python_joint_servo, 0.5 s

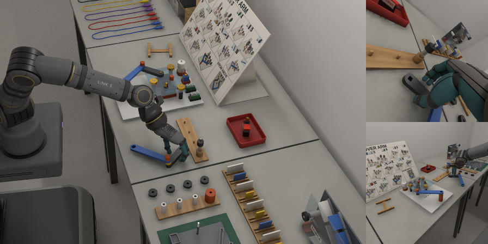R joints -118 -25 -128 103 -67 38 71, 532 -195 19, 6 -5 -100, 74 -67 8, 34, tips 13 16 105, 18 62 105, 4 62 105. Torso joints 346. Camera 353 -1159 1134, 14 69 -71, 99 -16 4
arm.servo_j([-2.063, -0.442, -2.230, 1.802, -1.175, 0.656, 1.238])
arm.gripper.move(0.034)
arm.move_thumb(0.013, 0.016, 0.105)
arm.move_index(0.018, 0.062, 0.105)
arm.move_middle(0.004, 0.062, 0.105)
torso.move(0.346)

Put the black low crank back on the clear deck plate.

arm.servo_j([-2.067, -0.445, -2.236, 1.808, -1.187, 0.652, 1.251])
arm.move_middle(0.004, 0.063, 0.105)
